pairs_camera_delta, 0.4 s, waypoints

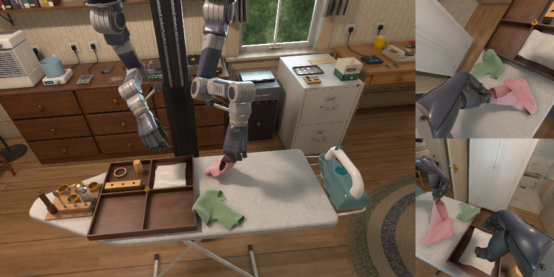R -159 14 946, 52 69 51, 11 54 -84, 50, tips 15 14 124, 21 79 125, 4 80 125, -13 80 122, -27 82 109. L 91 57 890, 17 52 84, 30 -84 46, 0, tips 14 -44 125, 23 -51 126, 4 -52 126, -13 -47 121, -27 -49 110. Base. Camera 1649, -5 -77 -64

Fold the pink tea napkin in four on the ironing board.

R: position x=+0 y=+1 z=+0 grip=-1 thumb thumb_x=+0 thumb_y=+0 thumb_z=+0 index index_x=+0 index_y=+0 index_z=+0 middle middle_x=+0 middle_y=-1 middle_z=+0 ring ring_x=+0 ring_y=+0 ring_z=+0 little little_x=+0 little_y=+0 little_z=+0 | L: position x=+5 y=-49 z=-19 rotation rx=-6.6 ry=-1.4 rz=+2.3 thumb thumb_x=+3 thumb_y=-22 thumb_z=-8 index index_x=-3 index_y=+12 index_z=-5 middle middle_x=+0 middle_y=+5 middle_z=-3 ring ring_x=+0 ring_y=+0 ring_z=+0 little little_x=+0 little_y=+0 little_z=+0 | base forward=+0 left=-1 turn_left=+0.0
